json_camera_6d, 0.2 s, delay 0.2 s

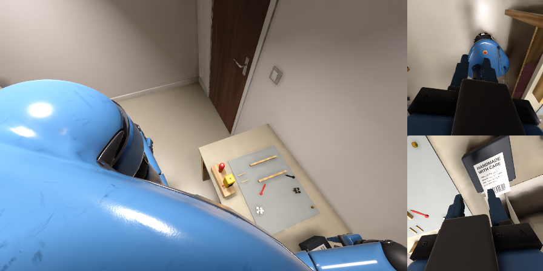R 544 461 603, 0 53 85, 13 84 -52, 44. L -306 99 810, 0 52 85, 99 -13 8, 26. Base. Camera 948, 0 -52 -85
{"right": {"position": [0.544, 0.461, 0.603], "rotation": [0.991, -0.113, 0.068, 0.132, 0.841, -0.524], "gripper": 0.044}, "left": {"position": [-0.306, 0.099, 0.810], "rotation": [-0.153, -0.844, 0.514, 0.988, -0.131, 0.080], "gripper": 0.026}, "base": [0.000, 0.000, 0.000]}

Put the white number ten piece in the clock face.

{"right": {"position": [0.461, 0.411, 0.636], "rotation": [0.999, -0.035, 0.025, 0.043, 0.853, -0.520], "gripper": 0.044}, "left": {"position": [-0.306, 0.099, 0.810], "rotation": [-0.153, -0.844, 0.514, 0.988, -0.131, 0.079], "gripper": 0.026}, "base": [0.000, 0.000, 0.000]}
